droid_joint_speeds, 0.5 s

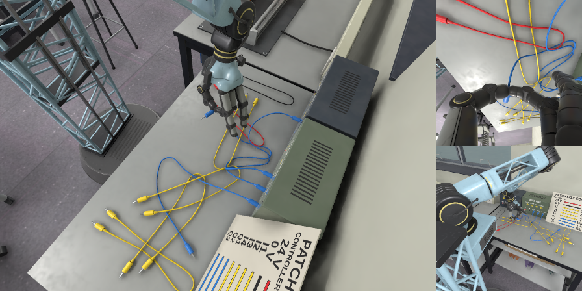R joints 37 78 49 107 -95 62 90, 655 -61 121, -2 -27 -96, 93 -36 9, 0, tips 0 -11 159, 30 94 176, 0 7 161, -30 103 173. Torso joints 859. Camera 811 -469 712, -15 44 -89, 93 37 3

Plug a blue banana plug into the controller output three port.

[-0.15, -0.04, -0.03, -0.03, -0.18, -0.08, -0.87, 1.00, 0.000, 0.000, 0.000, 0.000, 0.000, 0.000, 0.000, 0.000, 0.000, 0.000, 0.000, 0.000, 0.002]
